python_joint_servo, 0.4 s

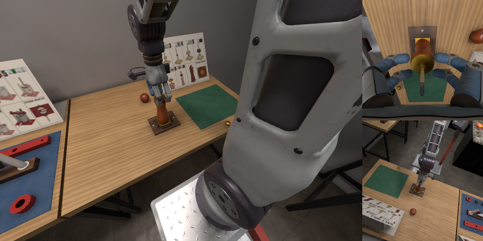R joints -6 5 123 0 52 6, 695 40 159, -1 0 -100, 100 0 -1, 44, tips 18 -31 130, 18 29 130, -18 30 130, -18 -29 130. Torso joints 355. Camera 299 153 483, 57 -31 -76, -48 -88 0
arm.servo_j([-0.100, 0.091, 2.153, 0.003, 0.903, 0.101])
arm.gripper.move(0.044)
arm.move_thumb(0.018, -0.031, 0.130)
arm.move_index(0.018, 0.029, 0.130)
arm.move_middle(-0.018, 0.030, 0.130)
arm.move_ring(-0.018, -0.029, 0.130)
torso.move(0.355)

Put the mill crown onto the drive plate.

arm.servo_j([-0.100, 0.079, 2.140, 0.003, 0.928, 0.101])
arm.gripper.move(0.047)
arm.move_index(0.018, 0.031, 0.130)
arm.move_middle(-0.018, 0.031, 0.130)
arm.move_ring(-0.018, -0.032, 0.130)
